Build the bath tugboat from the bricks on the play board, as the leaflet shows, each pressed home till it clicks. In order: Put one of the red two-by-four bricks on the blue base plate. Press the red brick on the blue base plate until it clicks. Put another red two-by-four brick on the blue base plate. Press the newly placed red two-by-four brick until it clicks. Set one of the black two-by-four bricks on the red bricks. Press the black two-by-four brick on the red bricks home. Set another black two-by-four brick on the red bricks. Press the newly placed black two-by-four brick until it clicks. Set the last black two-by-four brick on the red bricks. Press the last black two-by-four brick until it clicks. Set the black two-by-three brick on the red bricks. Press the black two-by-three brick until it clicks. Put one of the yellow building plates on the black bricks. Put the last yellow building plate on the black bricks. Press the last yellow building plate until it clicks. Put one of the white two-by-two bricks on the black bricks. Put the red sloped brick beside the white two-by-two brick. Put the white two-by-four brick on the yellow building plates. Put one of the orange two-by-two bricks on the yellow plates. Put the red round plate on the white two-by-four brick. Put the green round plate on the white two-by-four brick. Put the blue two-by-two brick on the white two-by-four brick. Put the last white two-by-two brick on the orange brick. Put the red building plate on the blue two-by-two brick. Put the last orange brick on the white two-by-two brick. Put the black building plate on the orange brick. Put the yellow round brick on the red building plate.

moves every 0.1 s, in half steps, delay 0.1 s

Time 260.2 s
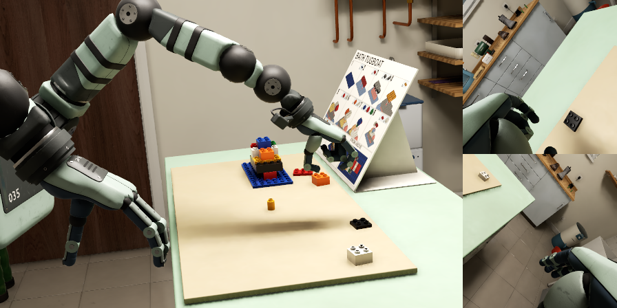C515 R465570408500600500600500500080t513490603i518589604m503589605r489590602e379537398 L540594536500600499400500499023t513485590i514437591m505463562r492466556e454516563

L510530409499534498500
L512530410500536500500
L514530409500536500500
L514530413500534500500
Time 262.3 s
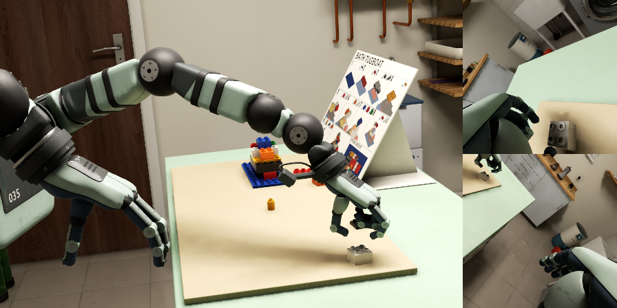C515 R465570408500600500600500500080t513490603i518589604m503589605r489590602e379537398 L546611499500600500411500546023t513485590i514437591m505463562r492466556e464541546

L495520491500502500500
L496518498
L498510501
hold
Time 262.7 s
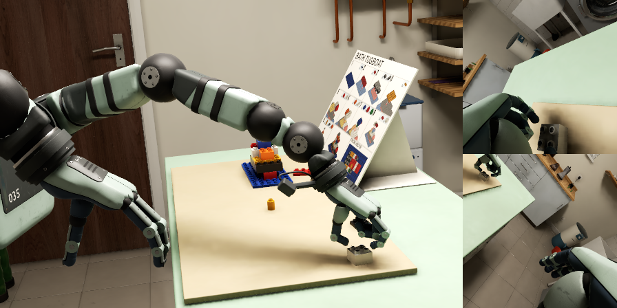C515 R465570408500600500600500500080t513490603i518589604m503589605r489590602e379537398 L546615497500600500412500547023t513485590i514437591m505463562r492466556e465544544

L497498502
hold
Lt500499500i500501501
Lt500495500i500504501
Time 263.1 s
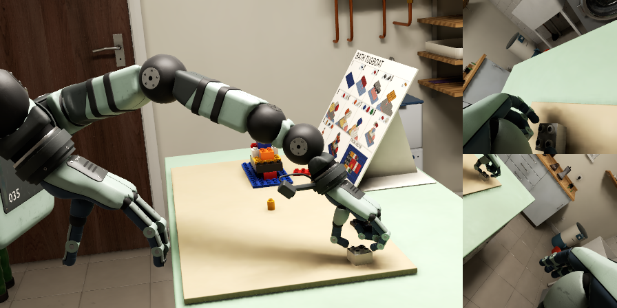C515 R465570408500600500600500500080t513490603i518589604m503589605r489590602e379537398 L546615497500600500412500547023t513485590i514436591m505463562r492466556e465544544

Li500505500
Li500505500
Lt501497500i501505500
Lt501499500i500501500
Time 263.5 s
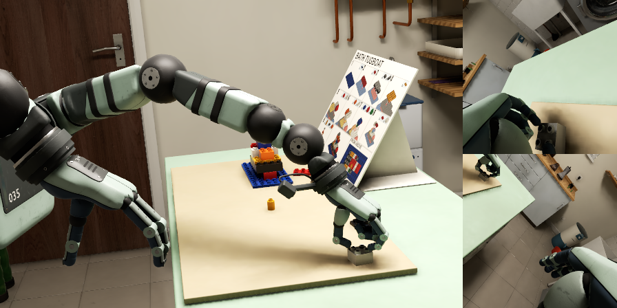C515 R465570408500600500600500500080t513490603i518589604m503589605r489590602e379537398 L546615497500600500412500547016t513481590i514441592m505463562r492466556e465544544

Lt500499499i500504498m500500499r500500499
Lt500498499i501504498m500500498r500500498
Lt500497499i501505499m500500497r500500497
Lt500496499i500505499m500500497
